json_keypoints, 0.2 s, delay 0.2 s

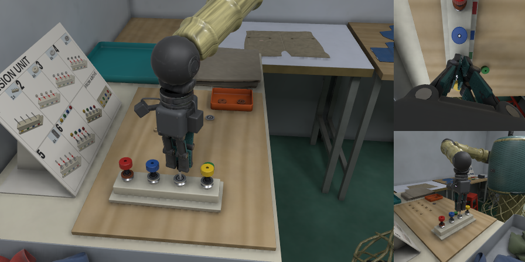R 678 315 915, 0 0 -100, 5 -100 0, 5. Base. Camera 374 843 1426, 36 -73 -58, -90 -44 0
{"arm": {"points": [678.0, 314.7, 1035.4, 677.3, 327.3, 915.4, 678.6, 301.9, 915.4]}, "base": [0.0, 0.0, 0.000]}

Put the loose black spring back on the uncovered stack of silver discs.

{"arm": {"points": [677.2, 315.5, 1016.8, 676.6, 328.7, 896.8, 677.9, 302.2, 896.8]}, "base": [0.2, 0.0, 0.000]}
